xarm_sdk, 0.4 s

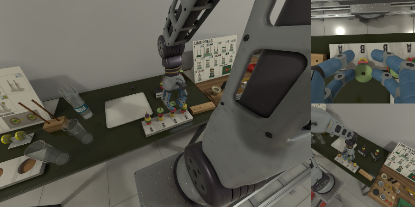R 578 -43 142, -31 -4 -95, 0 100 -5, 26, tips 18 -21 146, 18 21 146, -18 21 147, -18 -21 146. Base. Head -21 48. Camera 305 162 519, 62 -24 -75, -36 -93 0
arm.set_servo_cartesian([578.1, -42.7, 142.2, -177.2, -18.2, 179.3])
arm.set_gripper_position(173)
arm.move_thumb(18.4, -20.8, 146.3)
arm.move_index(18.4, 20.8, 146.3)
arm.move_middle(-18.4, 21.5, 146.7)
arm.move_ring(-18.4, -21.4, 146.5)
base.move(0.0, 0.0, 0.0)
head.move(-21.2, 48.4)

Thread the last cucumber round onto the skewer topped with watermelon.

arm.set_servo_cartesian([578.7, -44.2, 123.3, -177.2, -18.1, 179.3])
arm.set_gripper_position(171)
arm.move_thumb(18.4, -21.2, 146.4)
arm.move_index(18.4, 20.6, 146.8)
arm.move_middle(-18.4, 10.3, 143.6)
arm.move_ring(-18.4, -9.4, 143.4)
